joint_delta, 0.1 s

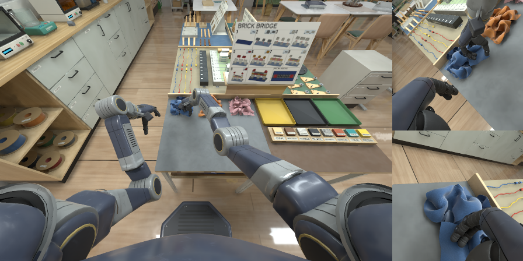R joints -21 66 12 12 4 -43 -25, 697 57 20, 0 0 -100, 81 58 0, 33, tips 15 23 124, 24 70 125, 7 71 126, -10 41 64, -21 40 58. L joints -10 29 25 105 8 -99 -29, 509 218 142, 0 0 -100, -96 29 0, 96, tips 15 12 123, 23 -106 124, 6 -106 125, -10 -40 66, -22 -39 59. Torso joints 533. Base. Head 0 54. Camera 107 1 644, 58 0 -81, 0 -100 0

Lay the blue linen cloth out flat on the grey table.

R503511500469501521497501t500500500i500500500m500500500r500499502l500499501 Lt500500500i500500500r500500500l500500500 B500500500
